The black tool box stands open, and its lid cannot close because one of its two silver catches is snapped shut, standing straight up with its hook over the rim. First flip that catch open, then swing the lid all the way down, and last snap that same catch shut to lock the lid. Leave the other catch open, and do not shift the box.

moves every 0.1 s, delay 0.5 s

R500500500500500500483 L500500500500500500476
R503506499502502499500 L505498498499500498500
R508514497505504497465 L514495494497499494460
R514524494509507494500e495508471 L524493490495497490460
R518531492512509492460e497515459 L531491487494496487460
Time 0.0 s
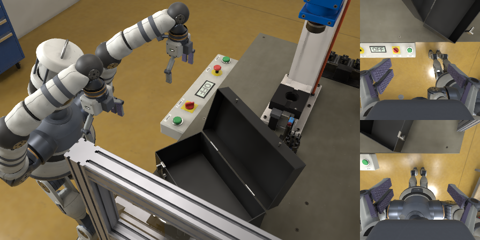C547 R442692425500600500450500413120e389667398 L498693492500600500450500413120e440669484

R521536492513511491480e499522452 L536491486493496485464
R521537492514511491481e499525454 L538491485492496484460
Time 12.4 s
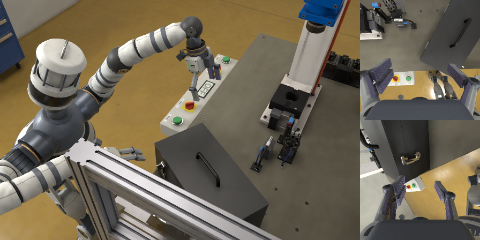C547 R457736424556569545433570476072e372692355 L522695472524596485447500415120e449673483

hold
hold
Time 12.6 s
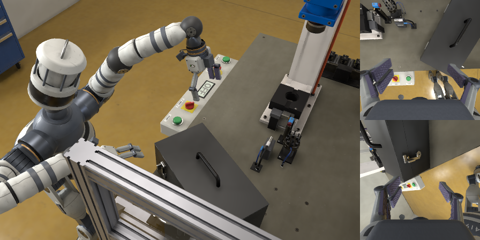C547 R456734424556569546433570476110e372692355 L522695472524596485447500415120e449673483

hold
hold
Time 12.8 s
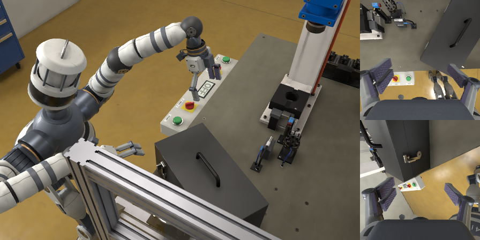C547 R456734424556569546433570476120e372692355 L522695472524596485447500415120e449673483

hold
hold
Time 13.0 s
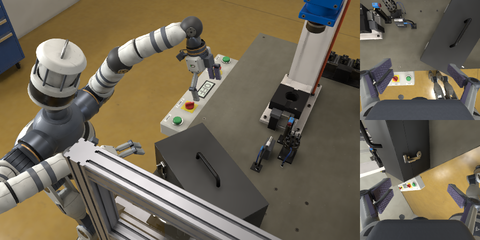C547 R456734424556569546433570476120e372692355 L522695472524596485447500415120e449673483

hold
hold
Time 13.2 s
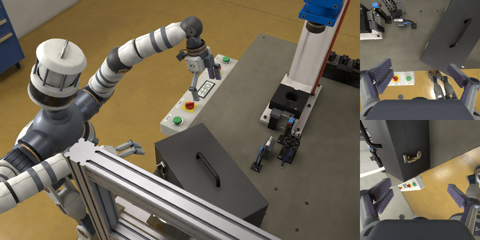C547 R456734424556569546433570476120e372692355 L522695472524596485447500415120e449673483

hold
hold
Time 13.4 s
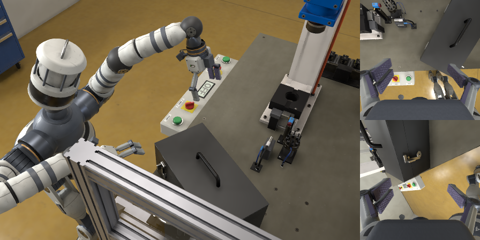C547 R456734424556569546433570476120e372692355 L522695472524596485447500415120e449673483

hold
hold
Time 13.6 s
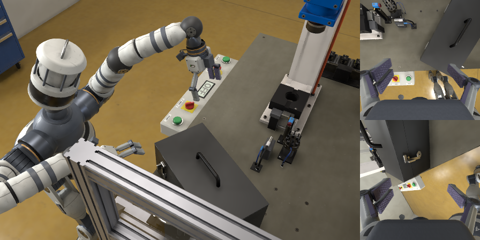C547 R456735424556569546433570476120e372692355 L522695472524596485447500415120e449673483

done
